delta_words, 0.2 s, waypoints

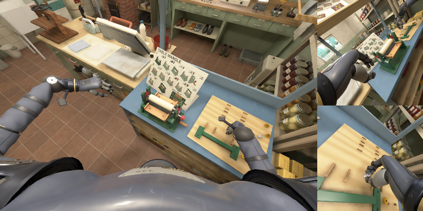R 427 672 227, 0 100 0, 73 0 68, 9, tips 15 33 124, 24 55 125, 6 59 125, -10 40 63, -21 39 57. L -275 496 379, 41 90 15, -84 43 -32, 20, tips 15 -30 125, 24 -64 126, 7 -64 126, -10 -40 66, -22 -39 59. Base. Camera 747, 0 85 52, 100 0 0

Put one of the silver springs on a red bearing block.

R right 0 tipaway 1 close 9t501508498i499495498m500496499r500500496l500500497 L left 1 away 1 open 1t500500500i500500500m500500500r500499498l500500500 B500500500
